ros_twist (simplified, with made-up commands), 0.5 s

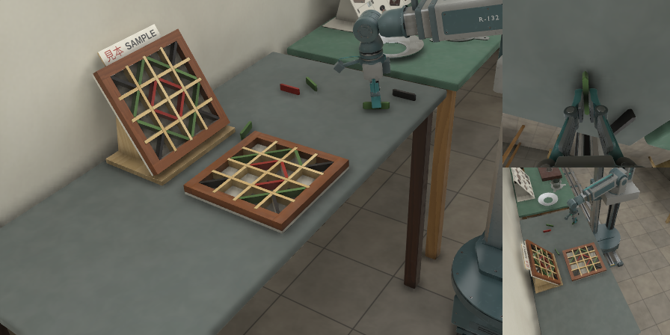R 150 -447 25, -5 9 -99, -88 -48 0, 7. Camera 1592 309 910, -63 -54 -56, -61 79 -9

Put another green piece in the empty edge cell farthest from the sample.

twist: {linear: {x: 0.170, y: 0.010, z: 0.086}, angular: {x: 0.02, y: 0.01, z: -0.44}}
gripper: {position: 0.000}
